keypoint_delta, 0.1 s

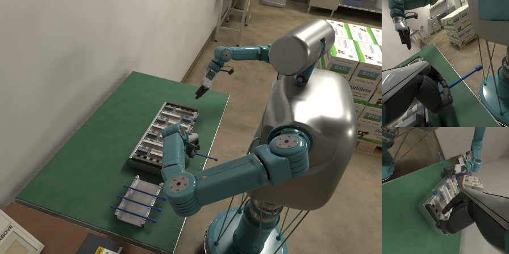R 103 787 1100, -40 91 12, -30 0 -95, 11, tips 16 29 124, 15 65 126, 6 44 74. L 88 870 788, 23 97 -8, -32 0 -95, 0, tips 18 -37 106, 19 -52 108, 6 -45 63. Base. Camera 911, 6 67 74, 100 -8 0

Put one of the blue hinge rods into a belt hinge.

R500500500501500504499500496t499500500i499500499m500500499 L494500502t500495497i501507496m500500501 B500500500
